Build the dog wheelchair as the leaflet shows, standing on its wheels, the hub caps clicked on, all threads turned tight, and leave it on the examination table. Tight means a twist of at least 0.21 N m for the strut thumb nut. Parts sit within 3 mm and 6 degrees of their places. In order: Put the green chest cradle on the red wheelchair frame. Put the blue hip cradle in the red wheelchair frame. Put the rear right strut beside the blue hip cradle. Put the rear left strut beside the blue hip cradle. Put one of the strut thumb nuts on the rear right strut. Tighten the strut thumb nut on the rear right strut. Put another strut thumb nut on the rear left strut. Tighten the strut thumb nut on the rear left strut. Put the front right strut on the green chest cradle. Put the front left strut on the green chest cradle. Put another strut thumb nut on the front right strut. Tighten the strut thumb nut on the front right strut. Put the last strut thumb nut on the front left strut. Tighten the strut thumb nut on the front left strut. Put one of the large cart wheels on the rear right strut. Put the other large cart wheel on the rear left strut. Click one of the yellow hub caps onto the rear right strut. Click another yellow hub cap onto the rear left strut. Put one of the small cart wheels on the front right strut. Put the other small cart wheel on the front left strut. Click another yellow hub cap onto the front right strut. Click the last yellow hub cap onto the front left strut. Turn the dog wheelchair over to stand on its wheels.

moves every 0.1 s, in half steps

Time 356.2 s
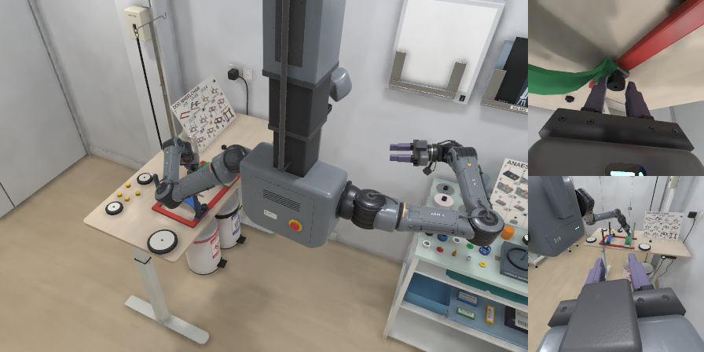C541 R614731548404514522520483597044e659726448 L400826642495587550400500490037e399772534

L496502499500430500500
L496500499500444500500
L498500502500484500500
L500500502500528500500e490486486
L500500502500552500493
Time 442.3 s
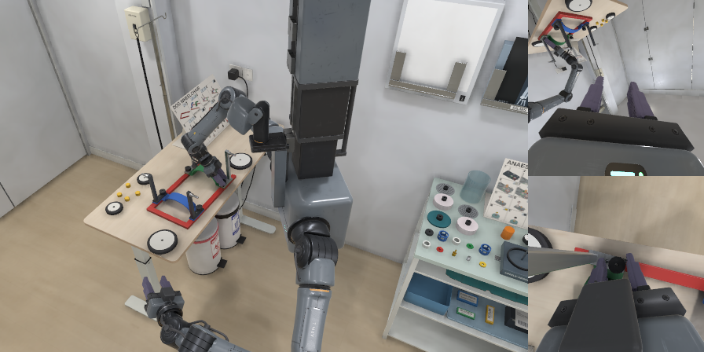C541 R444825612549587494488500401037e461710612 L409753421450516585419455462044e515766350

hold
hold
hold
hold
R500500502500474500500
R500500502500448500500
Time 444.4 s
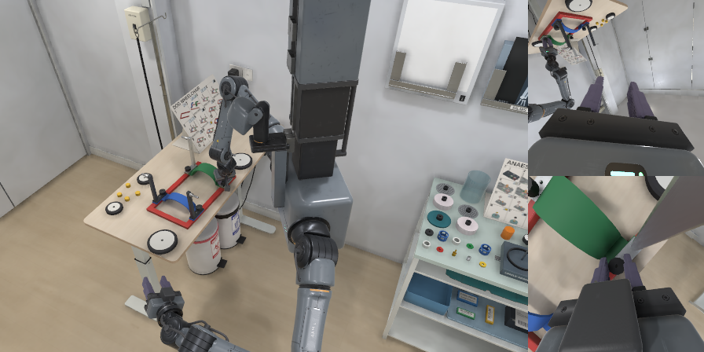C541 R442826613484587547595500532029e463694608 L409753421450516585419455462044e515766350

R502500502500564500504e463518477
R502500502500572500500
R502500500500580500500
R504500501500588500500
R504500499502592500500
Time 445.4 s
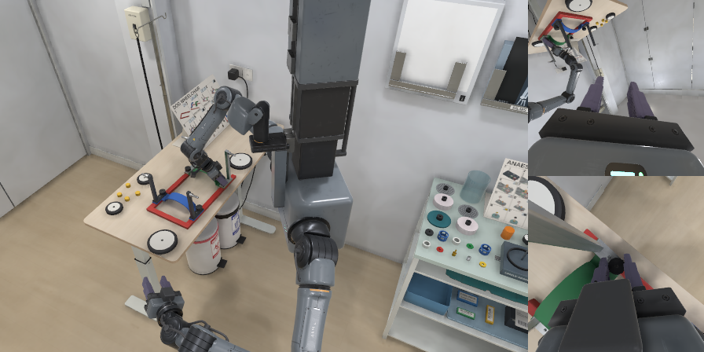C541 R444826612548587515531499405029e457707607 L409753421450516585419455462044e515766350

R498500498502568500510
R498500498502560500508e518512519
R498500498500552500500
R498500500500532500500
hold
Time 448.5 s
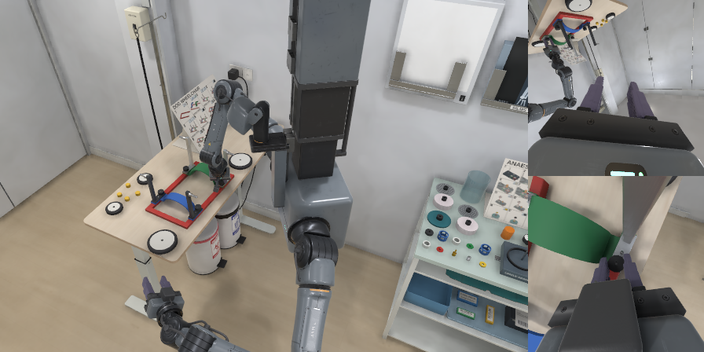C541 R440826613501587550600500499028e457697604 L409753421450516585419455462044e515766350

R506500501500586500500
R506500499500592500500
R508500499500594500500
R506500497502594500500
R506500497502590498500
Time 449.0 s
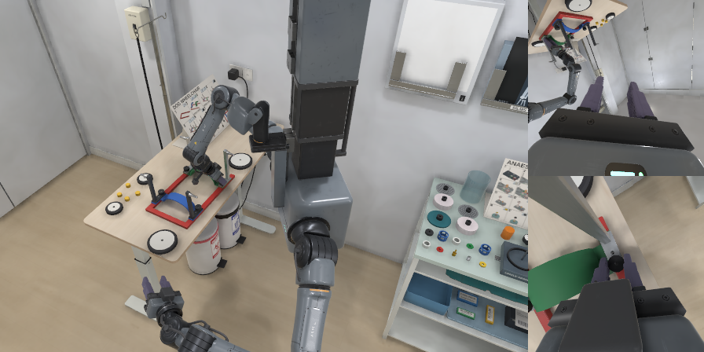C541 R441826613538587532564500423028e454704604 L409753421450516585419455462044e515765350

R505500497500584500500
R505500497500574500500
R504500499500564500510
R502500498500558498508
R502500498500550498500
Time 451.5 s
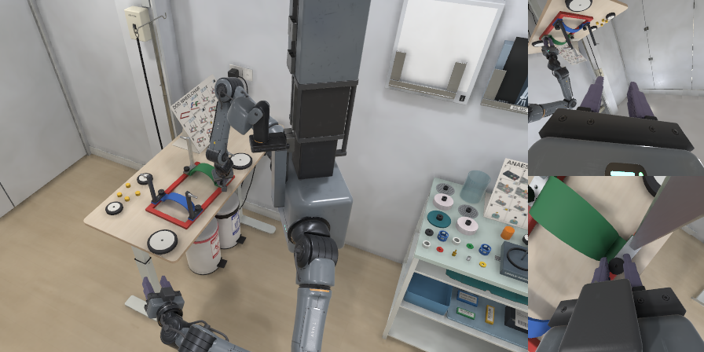C541 R440826613482587546593499537027e460693604 L409753421450516585419455462044e515765350

R496498499500488502495
R500500500500530500500
R500500502500552500500
R500500500500564500500
R502500500500572500500
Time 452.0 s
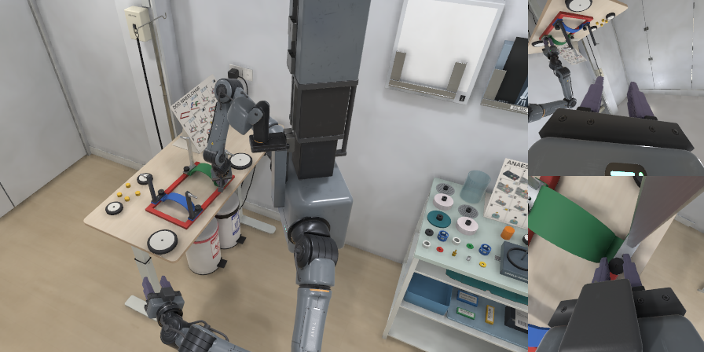C541 R440826613493587549599500513027e457695603 L409753421450516585419455462044e515765350

R502500500500580500500
R502500500500588500500
R502500498500592500500
R502500498502594500500
R503500496502596500500
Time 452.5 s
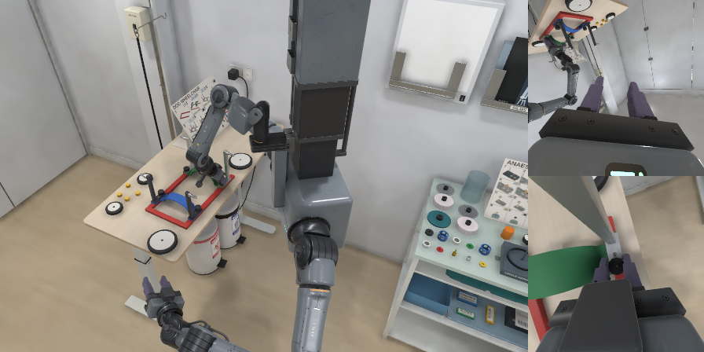C541 R441826613532587538577499437027e454702603 L409753421450516585419455462044e515765350

R503500496502592500500
R501500496502584500500
R501500496502576500500
R501500496502568500510
R501500496502560500500
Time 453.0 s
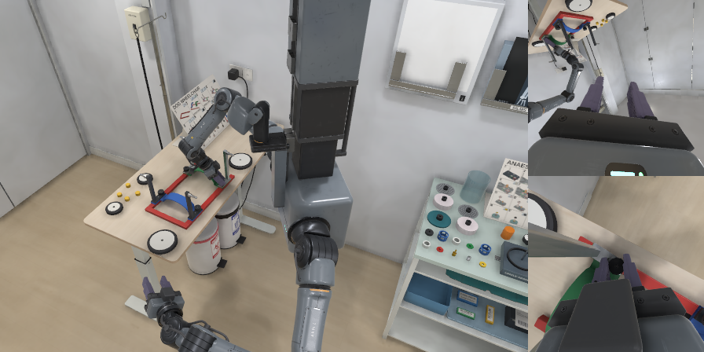C541 R442826612550587506512499401027e457709609 L409753421450516585419455462044e515765350

R498500498502552500500
R498498500502532500500
hold
R500500500
hold
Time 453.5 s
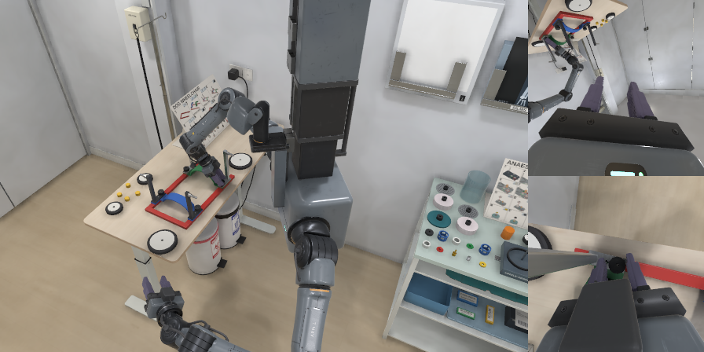C541 R442826612549587494488500401037e460711612 L409753421450516585419455462044e515765350

hold
hold
R492500501500474500500
R488500500500448500500
R490500501500434500500
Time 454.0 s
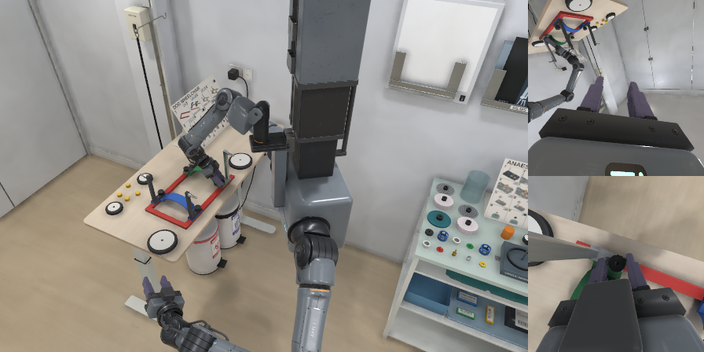C541 R441826612550587504507500400037e456709608 L409753421450516585419455462044e515765350

R495500503500426500500
R497500506500414500500
R497500506500404500500
R497500506500398500500
R495498505500396500500e507474495
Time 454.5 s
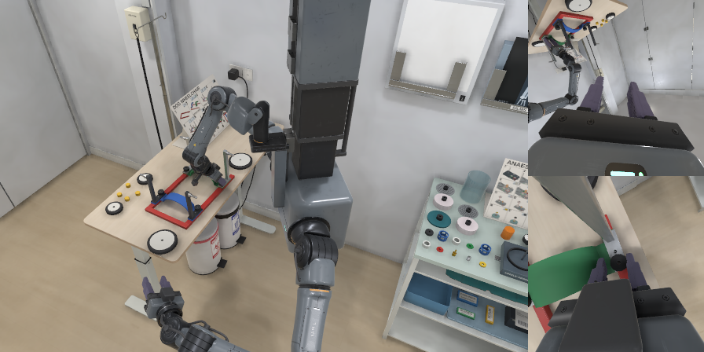C541 R440826613530587540580500440037e451700600 L409753421450516585419455462044e515765350

R493498505500398500500e522484517
R492500503500402500487
R492500501500410500500
R492500501500420502500
R492498501500430502500
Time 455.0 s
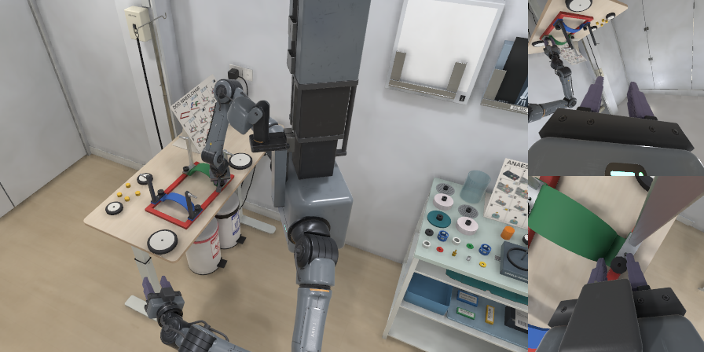C541 R438826613488587548597500525037e459695605 L409753421450516585419455462044e515765350

R494498499500446500500
R496498499500488500500
R500500500500532500500
R502500500500554498496
R502500500500562500500
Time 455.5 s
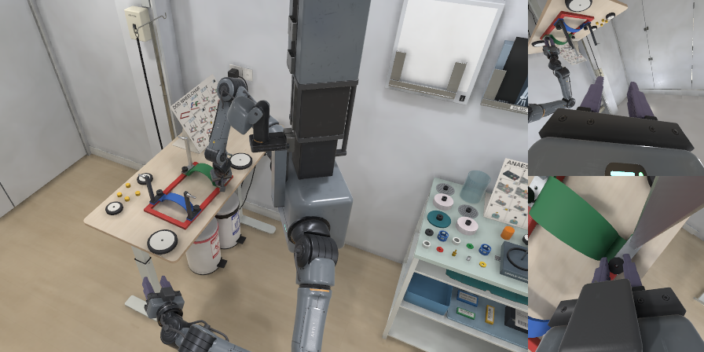C541 R438826613487587548597500526027e460696606 L409753421450516585419455462044e515765350

R502500500500572500500
R504500501500580500500
R504500501502588500500
R504500499502594500500
R504500499502594500500
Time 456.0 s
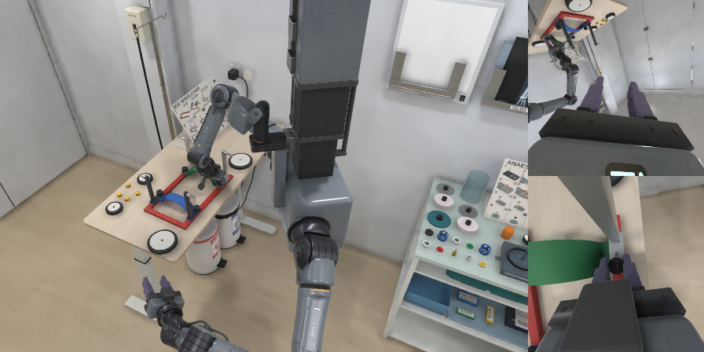C541 R439826613525587543587499450027e454702603 L409753421450516585419455462044e515765350

R505500497500594500500
R503500496502590500500
R503500496502584500500
R501500496502576500500e510520516
R500498498502568500510e512510514
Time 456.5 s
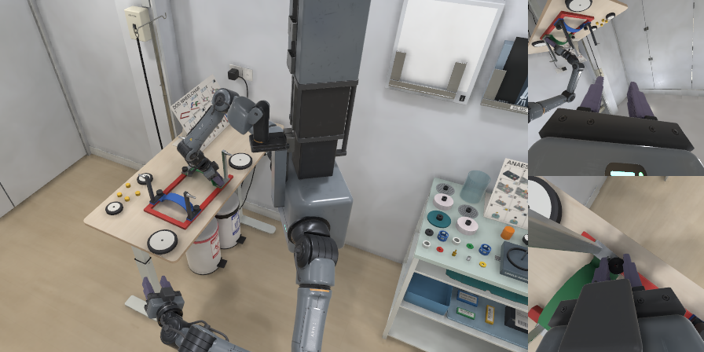C541 R440826612549587512524499403027e455709607 L409753421450516585419455462044e515765350

R500498498502560500500
R500498498502552500500
R500498498500530500500
R500498500500510500500
hold
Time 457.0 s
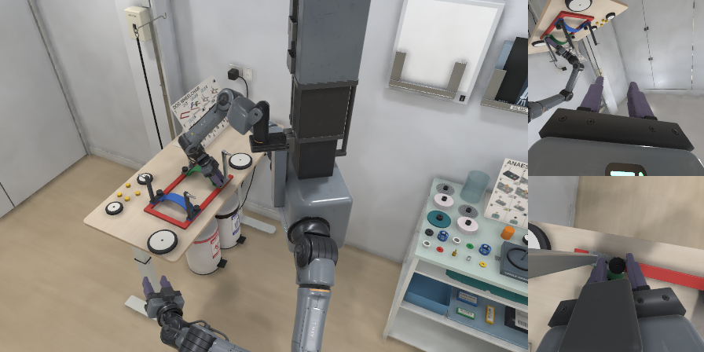C541 R440826611549587493488499401037e459711610 L409753421450516585419455462044e515765350

hold
hold
hold
R492500501500474500500
R488500502500448500500
R490500501500434500500
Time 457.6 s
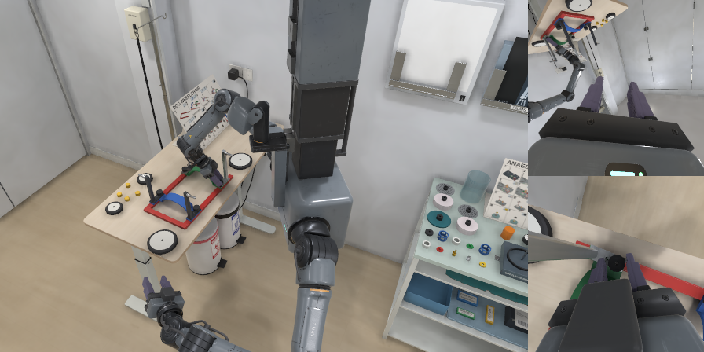C541 R439826612550587503507500400037e455709607 L409753421450516585419455462044e515766350

R495502503500426500500
R499500506502414500500
R497500506500404500500
R495500505500400500500
R495500505500396500500e512478504
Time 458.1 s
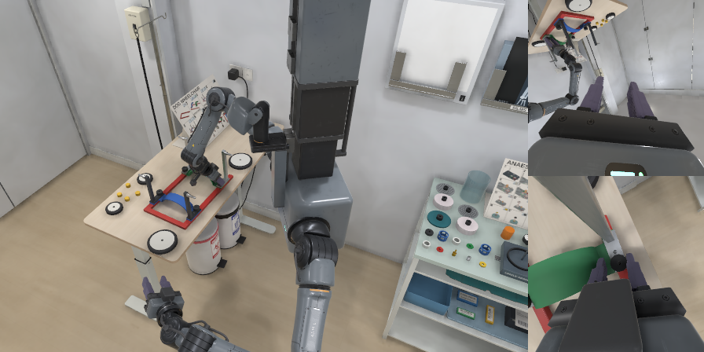C541 R438826613530587540580500440037e450700598 L409753421450516585419455462044e515766350

R494498503500396500500e527486524
R492498503500402500500
R492498503500412502500
R492500501500420502462
R492500499500430500500
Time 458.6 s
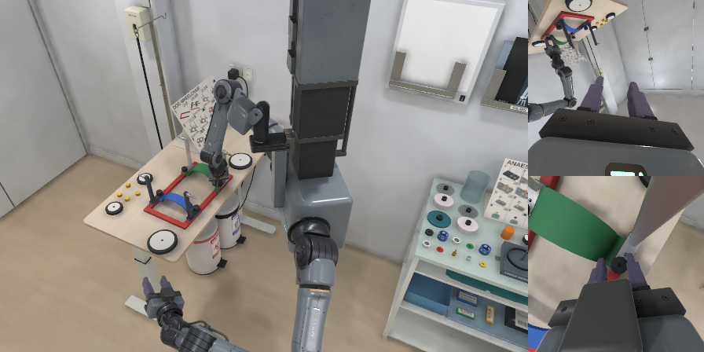C541 R437826613488587548597500525037e459695604 L409753421450516585419455462044e515766350

R494498499500442500500
R496498499500466500500
hold
hold
hold
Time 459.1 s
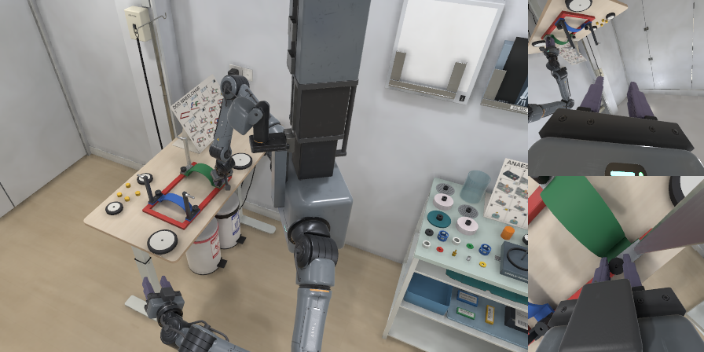C541 R436826613475587543586500551026e464693608 L409753421450516585419455462044e515766350

hold
hold
hold
R498500500500504500500
R498500500500522500500
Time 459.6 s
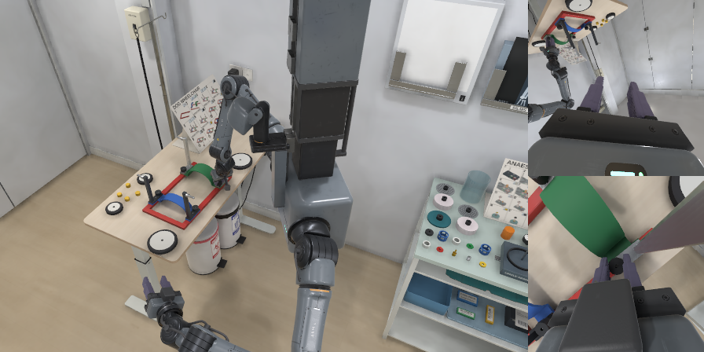C541 R436826613475587543587500550026e464693608 L409753421450516585419455462044e515766350

R500500500500540500500
R500500500500548500500
R500500500500548500500
R500498500500530500500
hold
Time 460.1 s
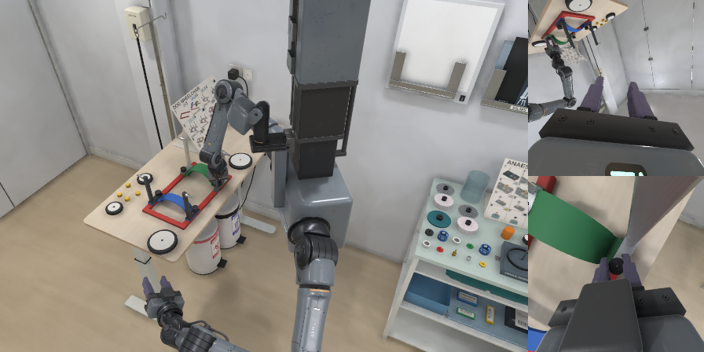C541 R437826613493587549599500515026e458697604 L409753421450516585419455462044e515766350

R498498500500502500500
hold
R498498500500504500500
R500498500500522500500
R502500500500542500500
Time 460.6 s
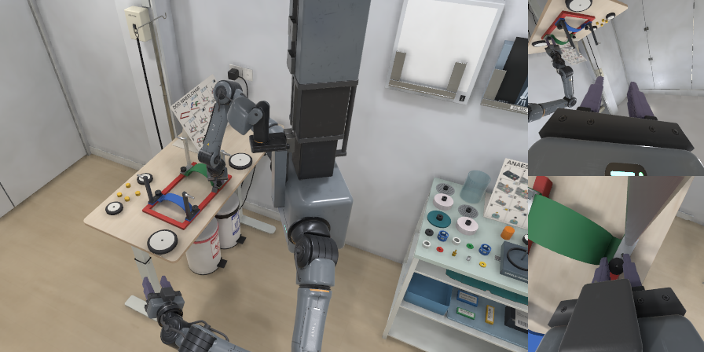C541 R437826613496587550600500507026e457698604 L409753421450516585419455462044e515766350

R502500500500550500500
R502498500500546500500
R500498500500528500500
R500498500500510500500
hold
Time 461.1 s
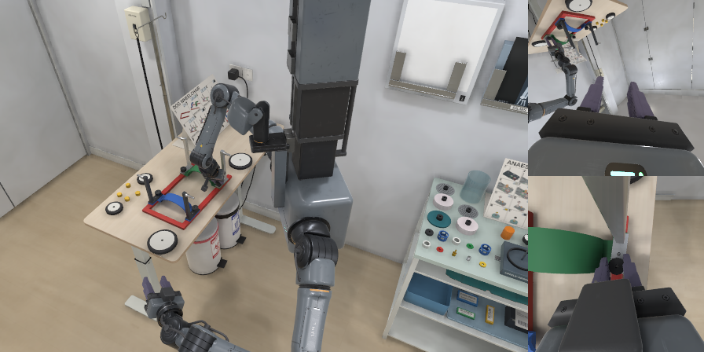C541 R437826613512587548597500476026e454700602 L409753421450516585419455462044e515766350

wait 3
R498498502
hold
hold
R500498500500522500500
R500498500500544500500
R502498500500550500500
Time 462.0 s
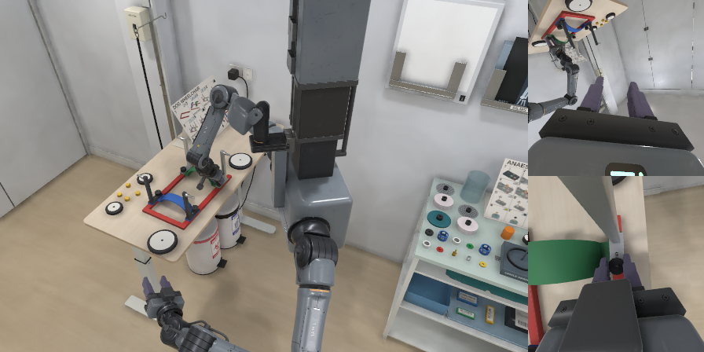C541 R438826613522587545590500456026e453701602 L409753421450516585419455462044e515766350

R500498498500546500500
R500498498500530500500
hold
hold
R500496500500522500500
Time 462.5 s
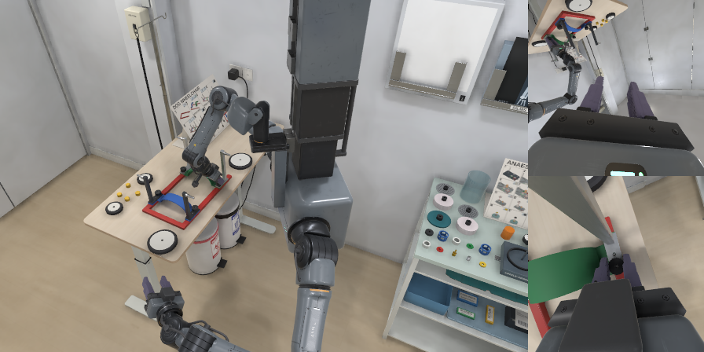C541 R438826613531587539579500438026e453703602 L409753421450516585419455462044e515766350

R500496498500542500500
R500498498500550500500
R500496498500548500500
R500496500500528500500
hold
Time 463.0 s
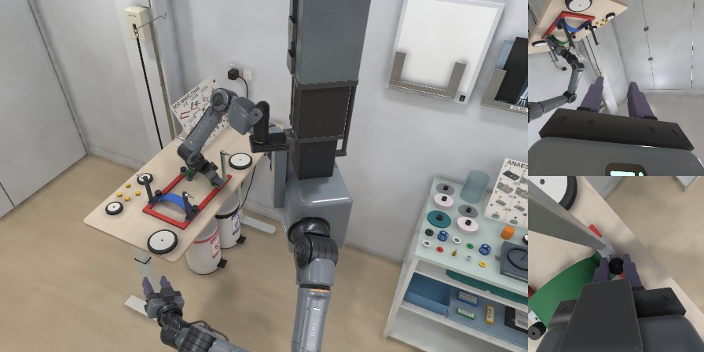C541 R438826612543587526552500414026e453707604 L409753421450516585419455462044e515766350

hold
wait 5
R500496500500522500500
R500496498500544500500
R500496500500552500500
R498496500500548500500e503502505
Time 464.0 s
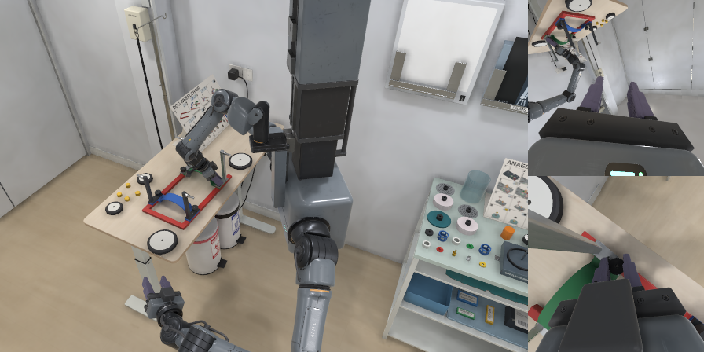C541 R438826612548587513527500404026e454709606 L409753421450516585419455462044e515766350

R498496500500528500500
hold
hold
R498496500500500500500
R498496500500504500500
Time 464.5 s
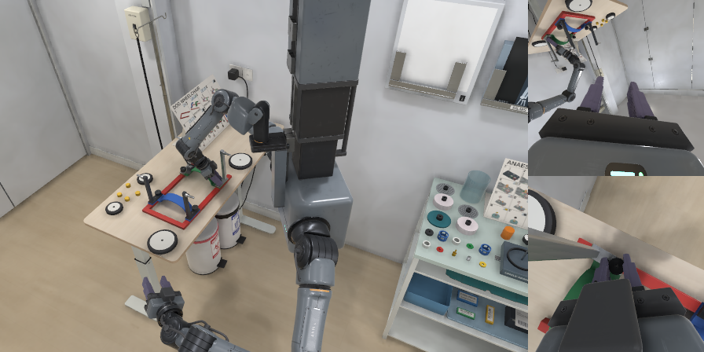C541 R439826612549587507515500401026e454709606 L409753421450516585419455462044e515765350

R498496498500522500500
R498496498500540500500
R498496498500548500500
R498496500500548500500e518502517
R498496500500530500500
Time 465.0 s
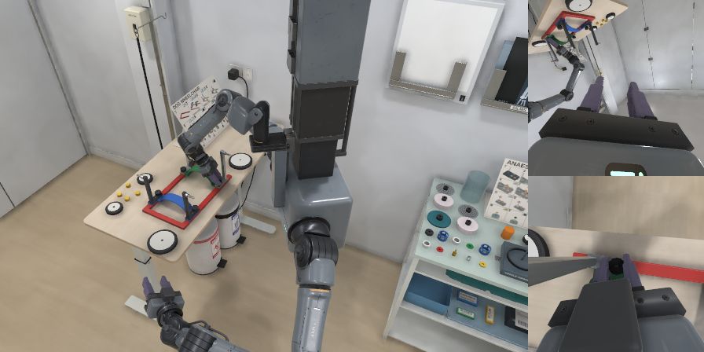C541 R438826611549587489478500403026e458711610 L409753421450516585419455462044e515765350

hold
hold
R498496502500500500510
hold
hold
hold
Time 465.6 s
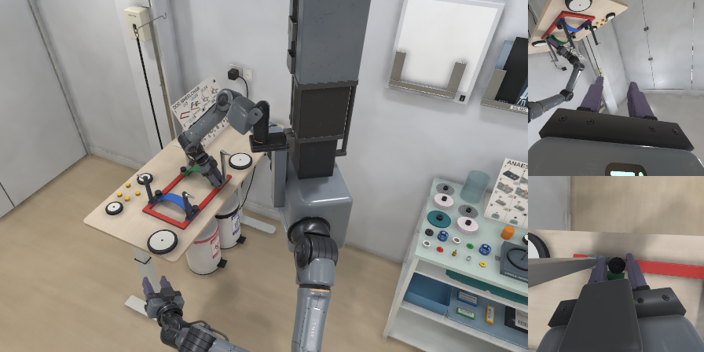C541 R438825611548587488476500403036e458711610 L409753421450516585419455462044e515765350

hold
hold
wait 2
R500502498
R502504498
hold
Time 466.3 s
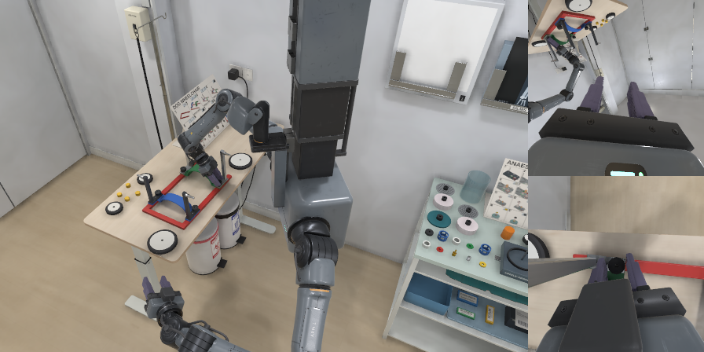C541 R438826611549587488476500403036e458711610 L409753421450516585419455462044e515765350

hold
hold
R500500502500476500500
R500500502500452500500
R498500502500442500500
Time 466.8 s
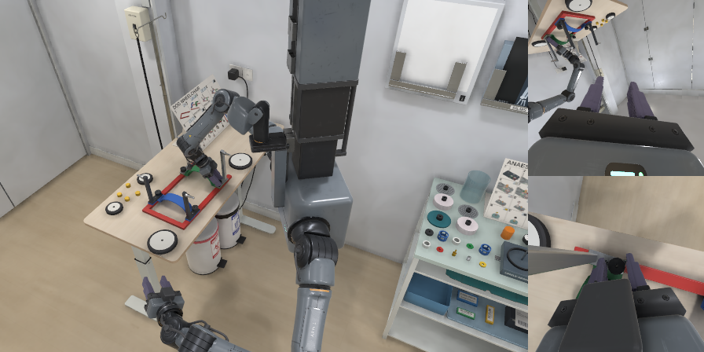C541 R438826611550587500500500400036e455709607 L409753421450516585419455462044e515765350

R499500504500436500500
R501500506500426500500
R499500506500416500500
R495498503500410500500
R495498503500406500500e498476486
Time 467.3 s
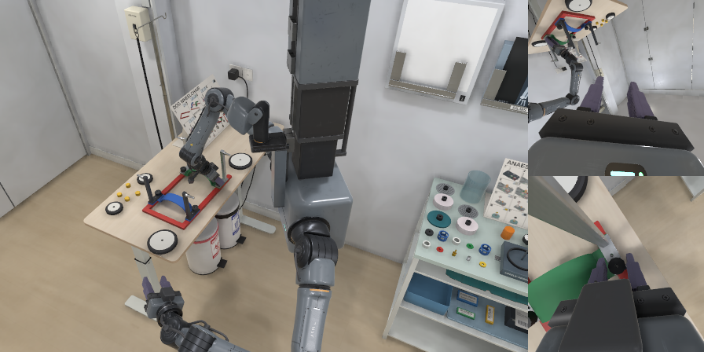C541 R438826613536587535570499429036e449701597 L409753421450516585419455462044e515765350

R495500503500402502500e515484510
R497500504500404500500e526492528
R495500503500408500500
R494500501500414502500
R494500499500422502500
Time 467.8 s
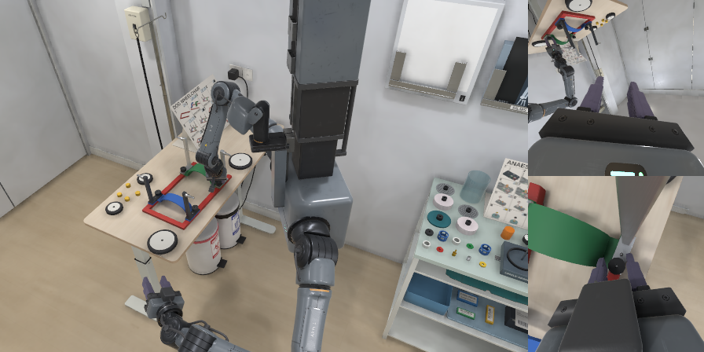C541 R437826613496587549600500509036e455697602 L409753421450516585419455462044e515765350

R496500499500432500463
R496500499502440500500
R496498499502448500500
R498500500500470500500
R500500500498490500500
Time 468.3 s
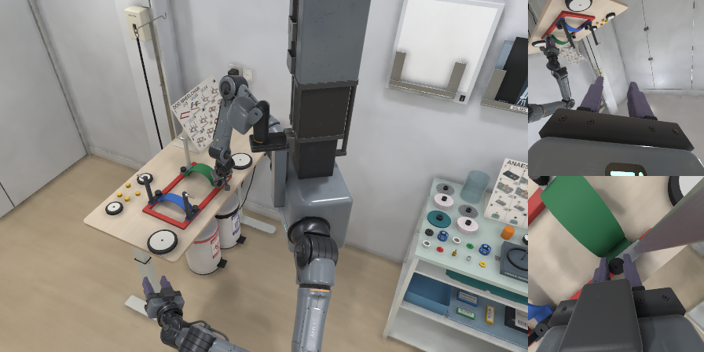C541 R436826613475587543586500550027e463693607 L409753421450516585419455462044e515765350

hold
hold
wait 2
R500500500500522500500
R502500500500544500500
R502500500500550500500
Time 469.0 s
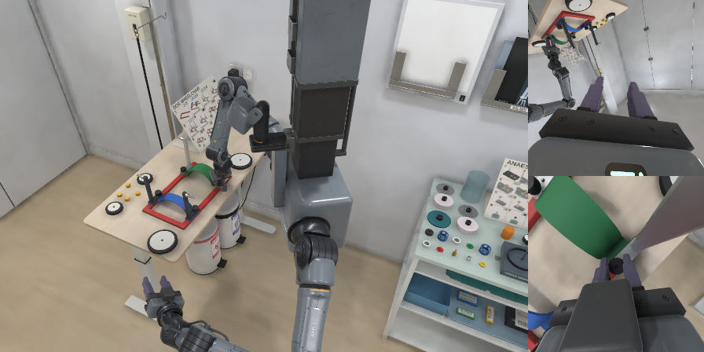C541 R436826613482587547593500536026e460695606 L409753421450516585419455462044e515765350

R502500500500546500500
R500500500500530500500
R500500500
hold
hold
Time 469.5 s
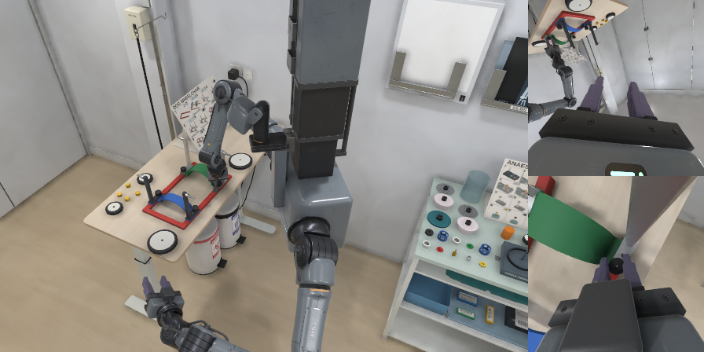C541 R437826613493587550599500514026e457697604 L409753421450516585419455462044e515765350

R500500500500522500500
R502500500500544500500
R502500500500550500500
R502500500500546500500
R500500500500528500500
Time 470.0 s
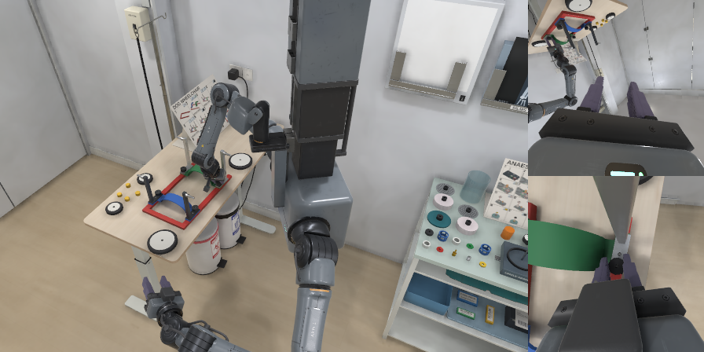C541 R437826613510587549598500480026e454699602 L409753421450516585419455462044e515765350

hold
hold
R500500500500522500500
R502500498500544500500
R502500498500550500500
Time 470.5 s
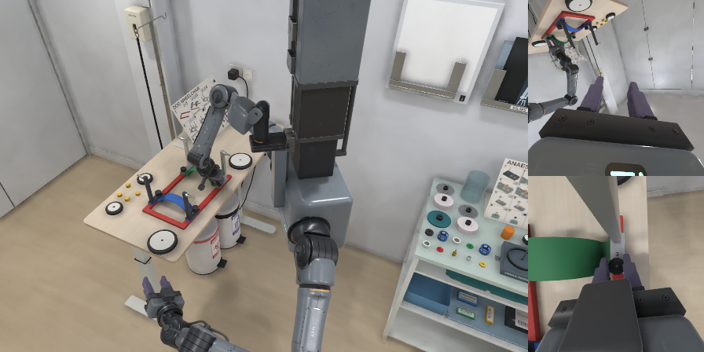C541 R438826613520587546592500460026e453701602 L409753421450516585419455462044e515765350

R500500498500546500500
R500500500500530500500
hold
R498500500
hold
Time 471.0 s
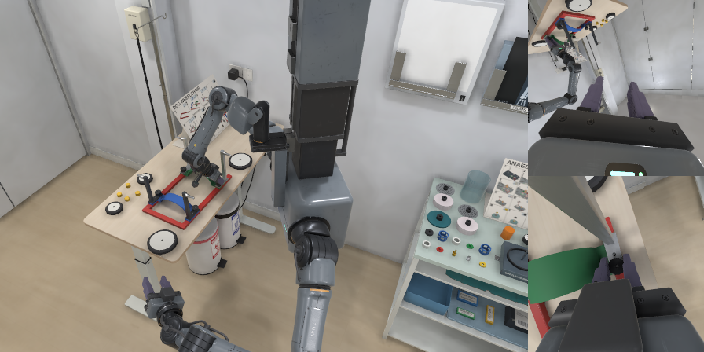C541 R438826613530586540580500440026e452703602 L409753421450516585419455462044e515765350

R498500500500502500500
R500500500500520500500
R500500498500542500500
R500500498500550500500
R500500498500546500500
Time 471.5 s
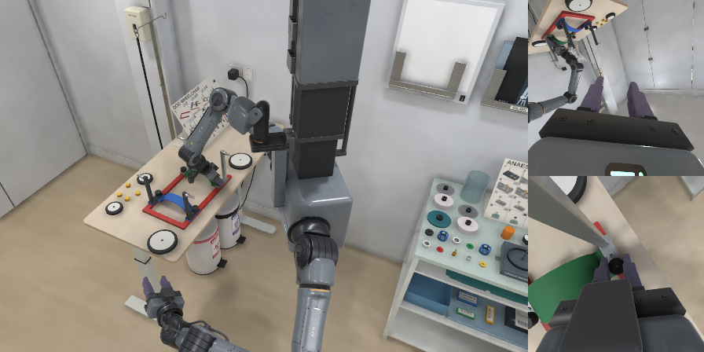C541 R438826612541586529559500419026e452705603 L409753421450516585419455462044e515765350

R500500498500528500500
R498500500500510500500
hold
hold
R500500500500522500500
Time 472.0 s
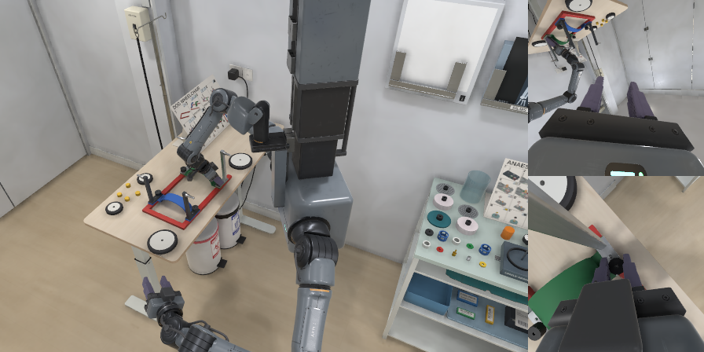C541 R438826612544586525550500413026e453707604 L409753421450516585419455462044e515765350

R500500498500544500500
R500500498500550500500
R500500498500546500500e505506507
R498500498500530500500
R498500500
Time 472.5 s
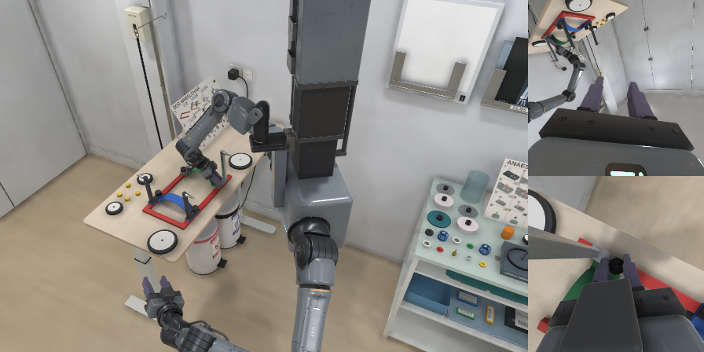C541 R439826612550586507515500401026e454709606 L409753421450516585419455462044e515765350

hold
hold
R498500500500522500500
R498500498500544500500
R498500498500550500500
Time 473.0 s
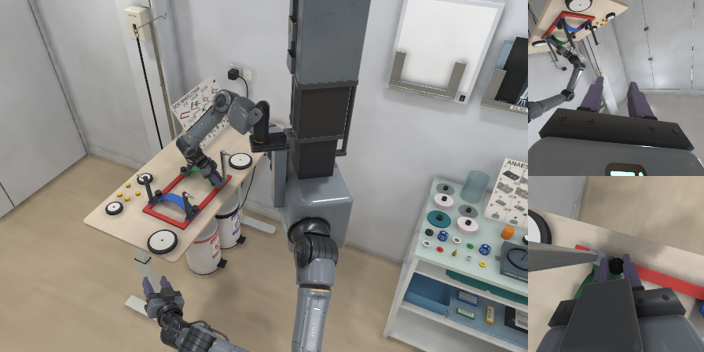C541 R439826611550586497494500400026e456711608 L409753421450516585419455462044e515765350

R498500498500546500500e516500514
R498500500500528500500
R498500500500510500500
hold
hold
R500500500500500500510
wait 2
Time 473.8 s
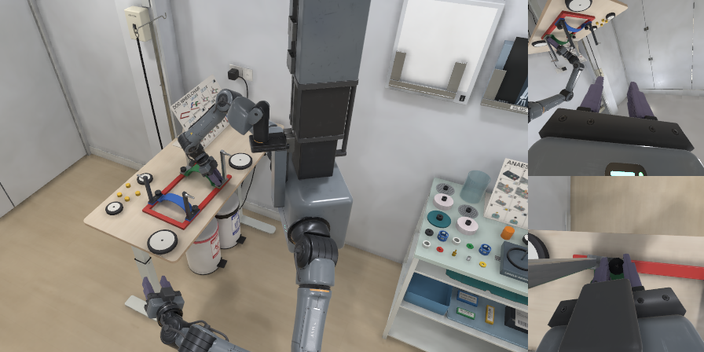C541 R439826611549586488476500403026e458711610 L409753421450516585419455462044e515766350

hold
hold
hold
hold
hold
R500500502500476500500
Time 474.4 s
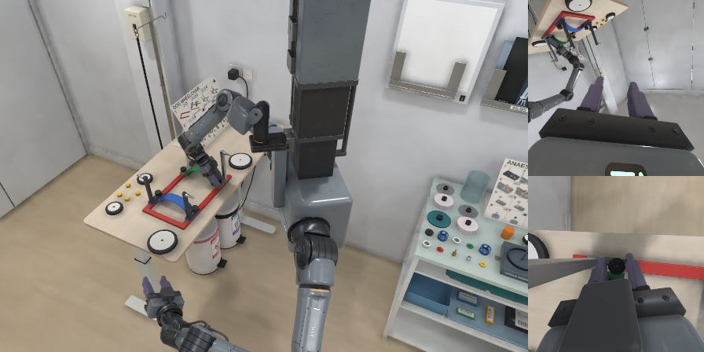C541 R439826611549586489478500402036e458711610 L409753421450516585419455462044e515766350

R499500504500452500500
R498500502500442502500
R499500504500436500500
R501500506502426500500
R497498504500418500500
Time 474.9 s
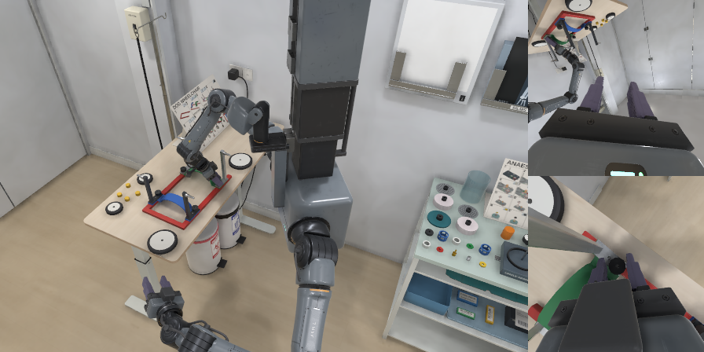C541 R438826612546587520541500409036e451705601 L409753421450516585419455462044e515766350

R497498504500410500500
R497500506500404500500e500476488
R495500503500404500500e516488514
R495500503500404500500e526494528
R494500503500408500500
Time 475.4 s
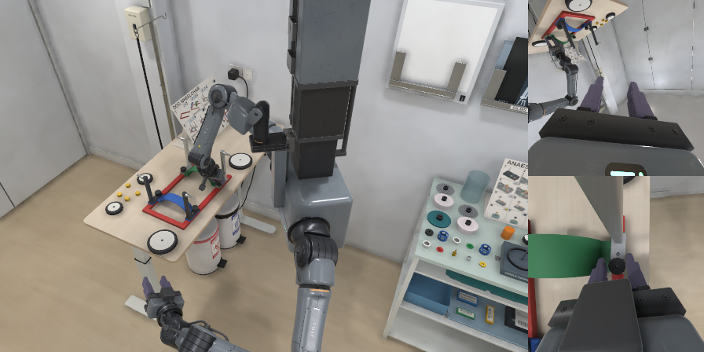C541 R437826613512587548597499477036e452699600 L409753421450516585419455462044e515765350

R494500501500414502500
R494500499500422502500
R496500499500432500463
R498500500500440500500
R498500500500448500500
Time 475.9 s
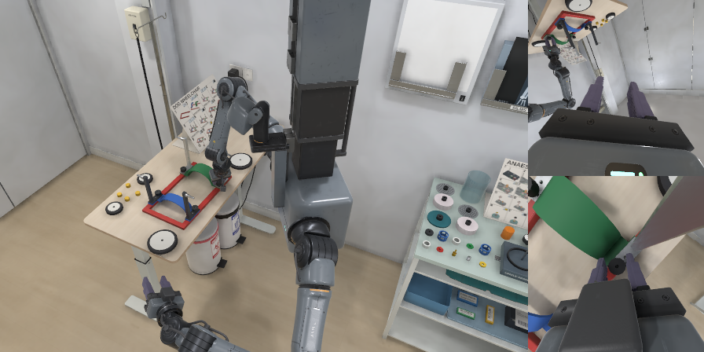C541 R436826613479587545591500543036e461694606 L409753421450516585419455462044e515766350

R498500500500468500500
hold
hold
hold
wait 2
R500500500500516500500
